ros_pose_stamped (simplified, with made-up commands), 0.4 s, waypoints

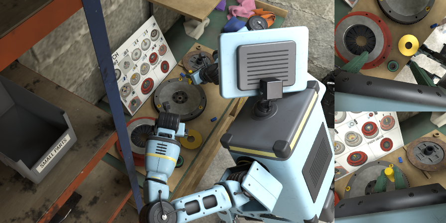R 533 -159 139, 72 -23 -66, -29 -96 1, 19. L 423 190 172, 15 -30 -94, -89 -45 0, 110. Base. Camera 89 724 1237, 31 -48 -82, -84 -55 0
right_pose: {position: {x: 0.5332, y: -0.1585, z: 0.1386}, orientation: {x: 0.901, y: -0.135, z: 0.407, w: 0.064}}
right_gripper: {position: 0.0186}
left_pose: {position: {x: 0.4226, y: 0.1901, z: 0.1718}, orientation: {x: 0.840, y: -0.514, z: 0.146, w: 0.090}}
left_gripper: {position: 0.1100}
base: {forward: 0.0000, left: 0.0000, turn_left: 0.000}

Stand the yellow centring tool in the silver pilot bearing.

right_pose: {position: {x: 0.5355, y: -0.0906, z: 0.1355}, orientation: {x: 0.901, y: -0.134, z: 0.408, w: 0.063}}
right_gripper: {position: 0.0009}
left_pose: {position: {x: 0.4222, y: 0.1898, z: 0.1721}, orientation: {x: 0.840, y: -0.514, z: 0.146, w: 0.090}}
base: {forward: 0.0000, left: 0.0001, turn_left: 0.000}
